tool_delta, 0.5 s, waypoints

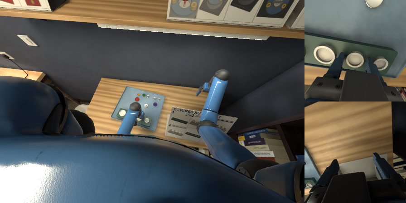R 403 680 396, 0 100 0, 97 0 -25, 94. L -112 846 270, 0 100 0, 96 0 -30, 58. Base. Camera 892, 0 89 45, 100 0 0

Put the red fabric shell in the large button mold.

R500500500 L509495480500500500500 B500500500
